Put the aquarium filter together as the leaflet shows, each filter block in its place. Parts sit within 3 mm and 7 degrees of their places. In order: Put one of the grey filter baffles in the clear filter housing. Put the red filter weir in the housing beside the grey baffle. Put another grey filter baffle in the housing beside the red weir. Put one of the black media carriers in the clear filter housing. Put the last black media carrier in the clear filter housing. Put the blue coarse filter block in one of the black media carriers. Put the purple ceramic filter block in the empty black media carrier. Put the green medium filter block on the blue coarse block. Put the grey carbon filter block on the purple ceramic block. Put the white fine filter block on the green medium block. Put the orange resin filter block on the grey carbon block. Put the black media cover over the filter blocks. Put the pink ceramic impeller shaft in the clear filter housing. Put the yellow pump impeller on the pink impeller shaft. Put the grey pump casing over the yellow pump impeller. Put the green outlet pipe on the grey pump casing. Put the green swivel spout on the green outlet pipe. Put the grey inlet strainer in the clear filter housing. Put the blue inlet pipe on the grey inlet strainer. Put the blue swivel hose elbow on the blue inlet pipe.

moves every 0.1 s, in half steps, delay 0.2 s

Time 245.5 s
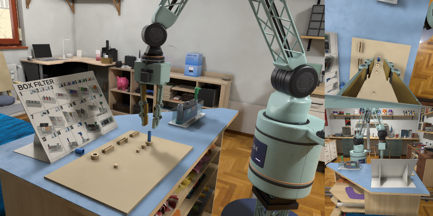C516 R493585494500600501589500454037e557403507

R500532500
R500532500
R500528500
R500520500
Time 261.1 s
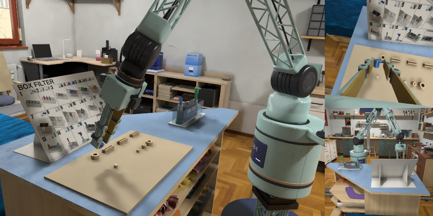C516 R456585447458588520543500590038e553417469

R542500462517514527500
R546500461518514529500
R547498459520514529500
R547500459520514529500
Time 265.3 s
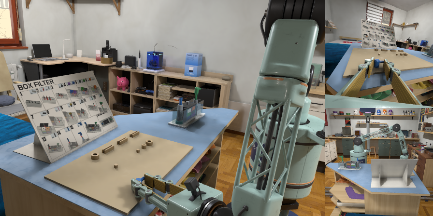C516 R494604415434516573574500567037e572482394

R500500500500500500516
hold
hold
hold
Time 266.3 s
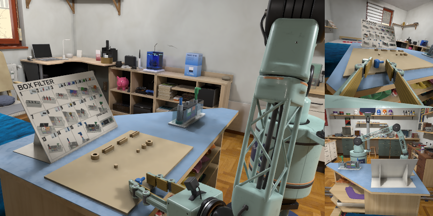C516 R494601414434516573574500567054e573479394

R505458495493510493500
R504472497488518488500
R500484500481524485500
R500490500477526484500
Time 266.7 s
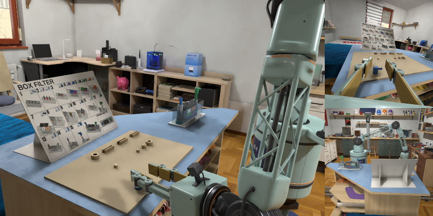C516 R495594413437521575576500565054e575470398

R498490502475528484500
R498490502473528485500
R496492503473528485500
R496492503471528485500
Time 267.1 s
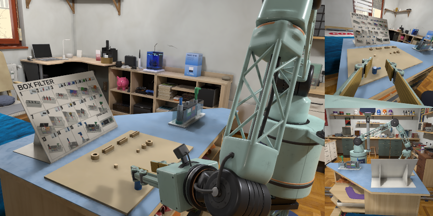C516 R495591413454539580587500550054e570461405

R496492503471528487500
R497492505470528489500
R497494505470528491500
R495492505470528491500
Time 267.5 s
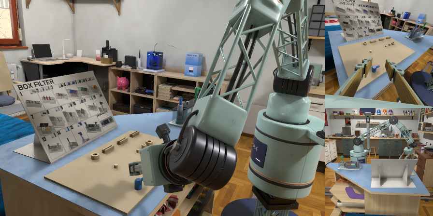C516 R495589414476560577595500530054e564454415

R494492503468528494500
R494492503468528494500
R497492505469528496500
R497494505467528498500
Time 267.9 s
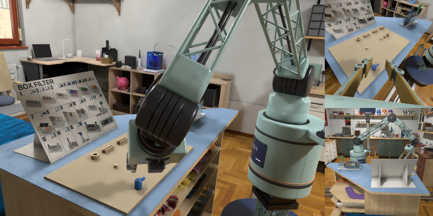C516 R494588414490573567599501514054e559446425

R499492504467528500500
R496492503467528500500
R494494503467528500500
R493494505468528502500
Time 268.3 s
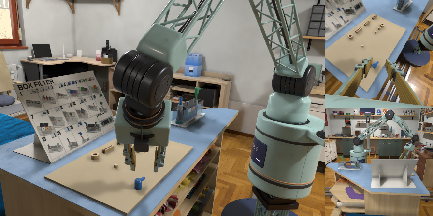C516 R493586415502586551600501495054e555437437

R493496505468526504500
R493498505469526506500
R493502503469526508500
R493504503469528510500
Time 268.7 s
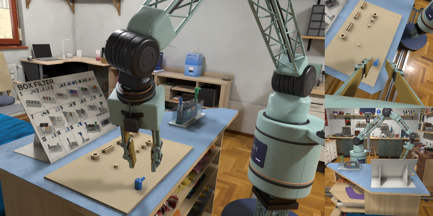C516 R492585415507595531597501476054e554428449

R493506503470528512500
R493506505472526511500
R495506505476520511500
R496506503483516507500
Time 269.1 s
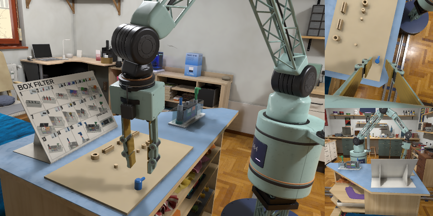C516 R490586416504599511591501458054e556420459

R498502500491508504500
R498500500
hold
hold
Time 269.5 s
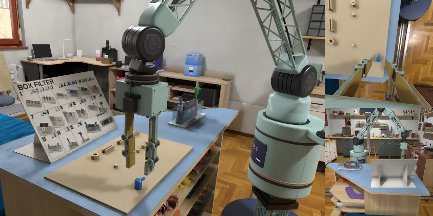C516 R489587416500600501586500449054e556418463

hold
hold
R502510500500504500488
R502520500500506500500
R500528502500506500500
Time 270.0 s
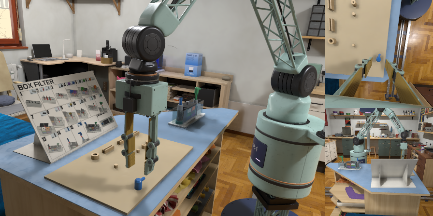C516 R490588416500600500586500449054e556418463

R500528502500506500500
R500528502500506500500
R502530500500506500500
R500532500
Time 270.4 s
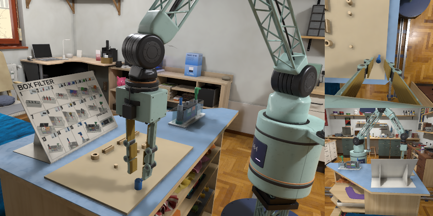C516 R490593416501600501583500445042e554421461

R500534500
R500530500
R500522500
R500510500
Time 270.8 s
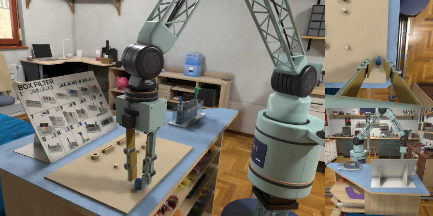C516 R490600417501600501583500444042e551424459

R500504500
hold
hold
hold
R500498500500500500468
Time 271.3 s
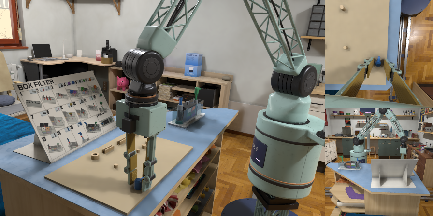C516 R490602416500600501583500444042e550425459

hold
R500500500
hold
hold
hold
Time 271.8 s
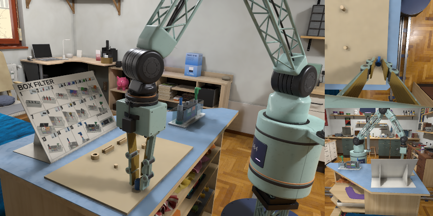C516 R490601416500600501583500444022e550425459

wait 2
R500484500500498500500
R501468506500492500500
R508454531500478500500
R515454560500460500500
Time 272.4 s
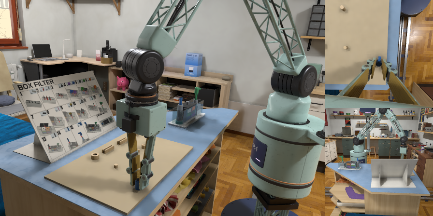C516 R490600416500600500583500445022e552423460

R523454589500446500500
R528460605500436498500
R529468613502432498500
R531470612504432497500
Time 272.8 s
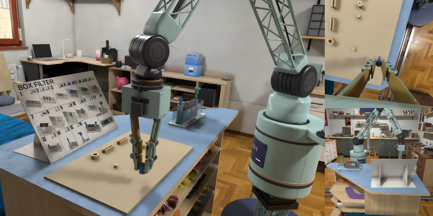C516 R493590430499600499596501472022e558412472

R529472611506432499500
R528474609506430497500
R528474607506430497500
R528474605504432497500
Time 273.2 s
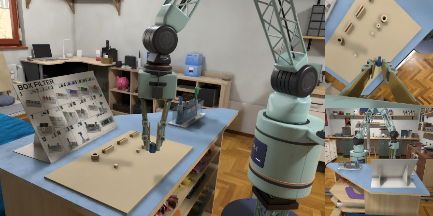C516 R499584453498600498598502521022e563403487

R527474603504432499500
R525476603504432499500
R527476601506432499500
R525476599506434499500
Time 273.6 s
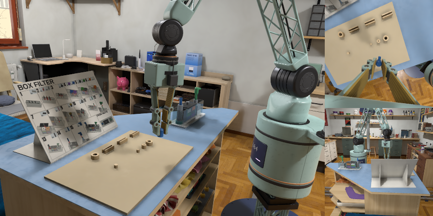C516 R505579474499600498575502566022e570396500

R524476597506434499500
R525476599506434499500
R527476599504434497500
R525476599504436499500
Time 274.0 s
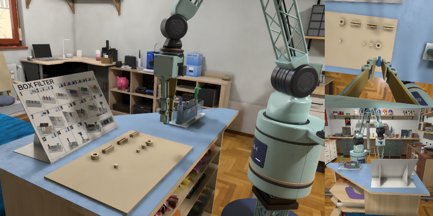C516 R510574494499600498537502593022e577391512

R525476599506436499500
R524476597506436499500
R524476597506438499500
R527476599506438499500
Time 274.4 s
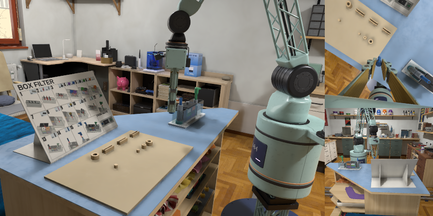C516 R515569515498600498491502600022e584386523

R527476601506438499500
R525476601506438499500
R525478599506440497500
R526482595506444497500
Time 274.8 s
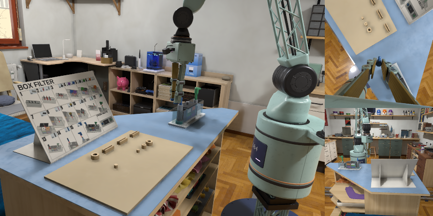C516 R521564535498600497448501586022e592383533

R522488587506452499500
R518498574506462499500
R515504556506470499500
R508512533506480497500
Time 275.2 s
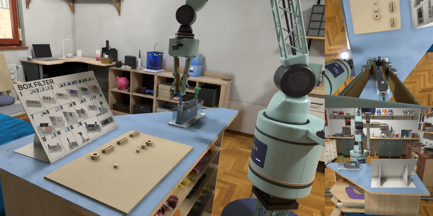C516 R525560553499600497420501560022e597382540

R503512516506488497500
R499510506504494499500
hold
hold
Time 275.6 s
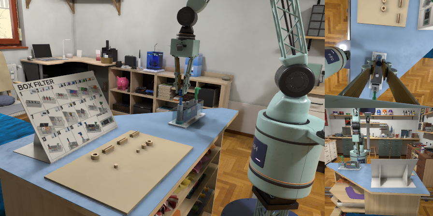C516 R527562559500600499413501549022e595383541

hold
hold
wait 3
R501504504
R501506506498502500500
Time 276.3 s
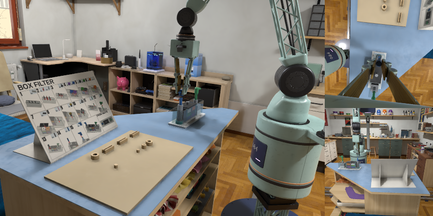C516 R527563560500600500413500549022e595383541

R503508507
R503508507
R501510506
R500510502
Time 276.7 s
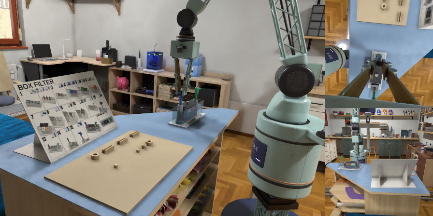C516 R528564561500600498413500550022e594384543

R500510500
R500512500
R500512500
R500510500
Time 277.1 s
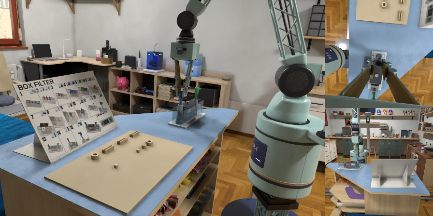C516 R528566561500600499413500550022e592384544

R500508500
R500508500
R500506500
R500504500
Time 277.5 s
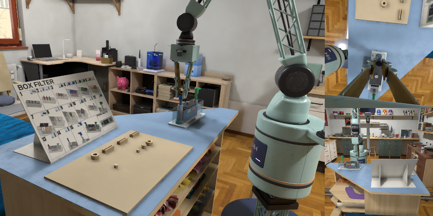C516 R528568561500600499413500550022e590385544

hold
R500502500
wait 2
R500500500500500500520
hold
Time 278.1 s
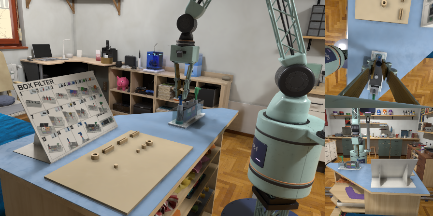C516 R528569561500600499413500550022e590385544

hold
hold
hold
hold
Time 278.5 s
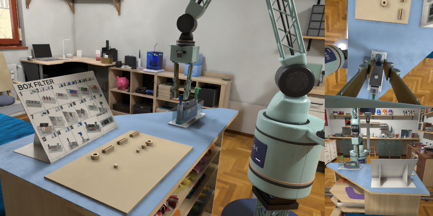C516 R528569561500600499413500550042e590385544

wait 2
R500484500
R500466500
R502444502
R503434507
R510424519
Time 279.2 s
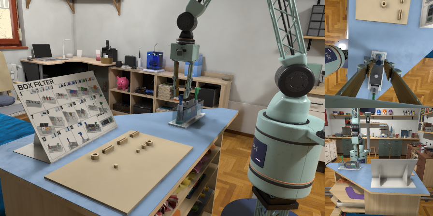C516 R528564561499600499413500550042e596383543

R516422532
R520420543
R525424544
R520434539
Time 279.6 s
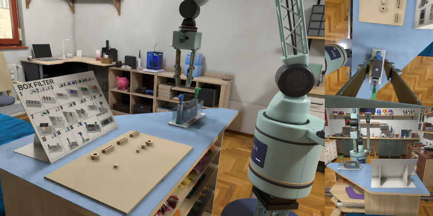C516 R530549566499600499413500550042e611379540

R516448532
R510466522
R507478515
R503490507
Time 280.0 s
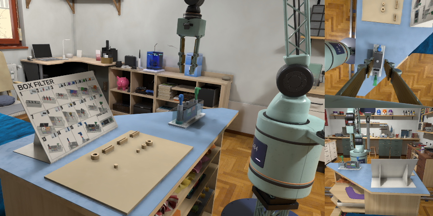C516 R534536573498600498413499550042e620377539

hold
hold
hold
hold
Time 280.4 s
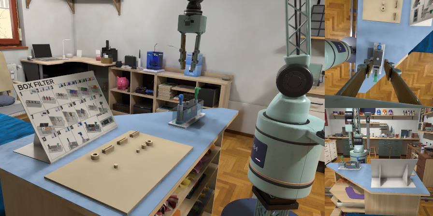C516 R534534575499600498413500550042e620377539

hold
hold
hold
hold
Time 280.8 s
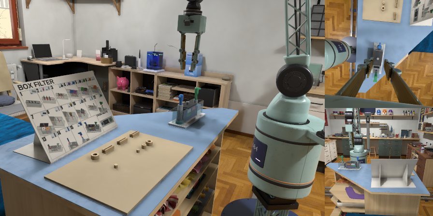C516 R534534575500600499413500550042e620377539

hold
hold
hold
hold
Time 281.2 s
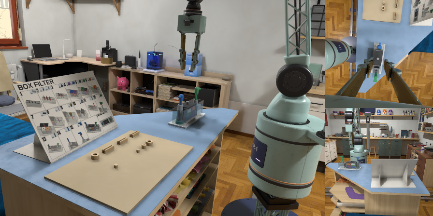C516 R534534575500600499413500550042e620377539

done
